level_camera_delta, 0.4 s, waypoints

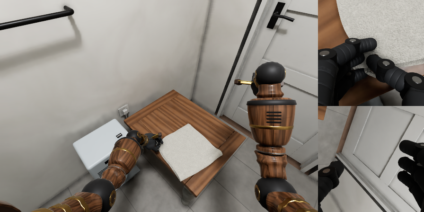R 430 445 525, 43 72 54, 13 -64 76, 71, tips 0 -45 145, 23 44 147, 0 44 147, -23 44 147. L -2 856 511, 52 79 32, 21 24 -95, 1, tips 0 3 141, 23 -3 143, 0 -16 147, -23 -9 145. Head 3 46. Camera 1332, 0 72 70, 100 0 0

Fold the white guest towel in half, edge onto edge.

R500501500498500500501t500500500i500500500m500500500r500500500 L496500506500500499515t500517505i500485504m500499500r500491502 E501503
